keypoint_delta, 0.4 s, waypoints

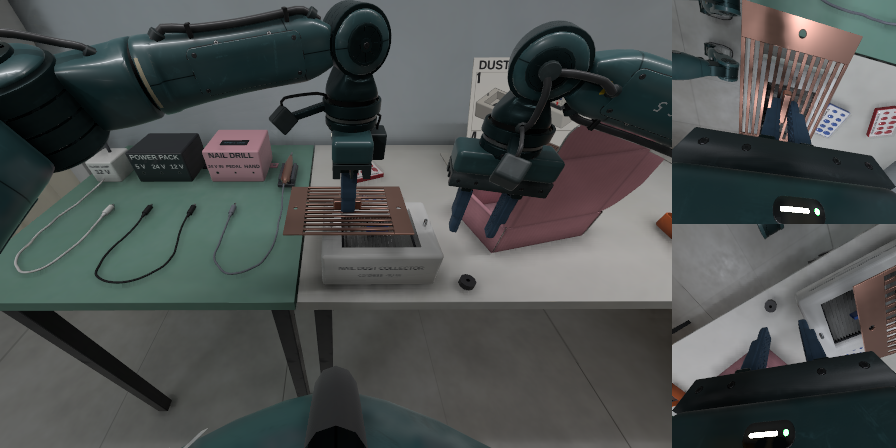R 201 267 294, 0 100 -1, -97 0 25, 40. L 18 254 337, 0 100 0, -1 0 100, 11. Base. Head 0 42. Camera 399, 0 67 74, 100 0 0

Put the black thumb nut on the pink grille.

R518507492501500511498500489 L541508517501501490500501512 B500500500 E500500
